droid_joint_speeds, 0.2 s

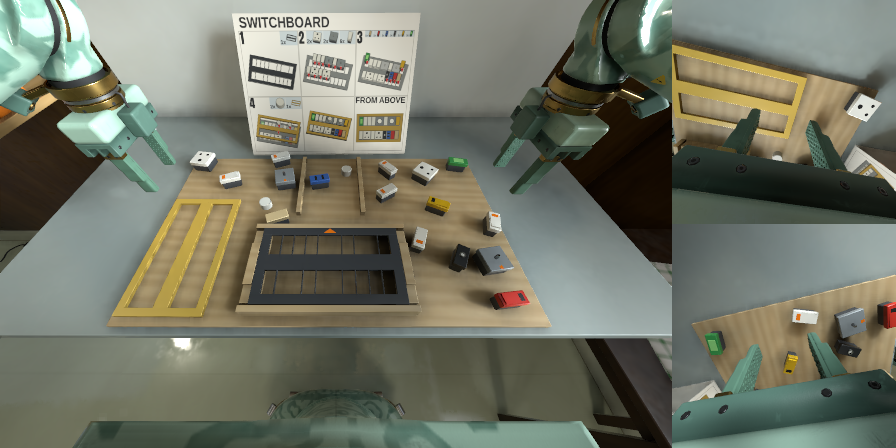R joints 100 57 -67 104 144 -139 9, 522 -312 925, -1 0 -100, -100 0 1, 60. L joints 96 57 -60 104 146 -145 13, 524 317 928, 0 0 -100, 100 0 0, 60. Torso joints 177. Base. Head 0 54. Camera 215 0 1198, 58 0 -81, 0 -100 0

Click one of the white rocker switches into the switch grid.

[-0.18, 0.22, -0.03, 0.31, -0.25, 0.32, 0.41, 0.45, 0.15, -0.23, -0.27, -0.09, -0.21, 0.27, 0.05, 0.45, 0.005, 0.000, 0.000, 0.00, 0.00, 0.00]
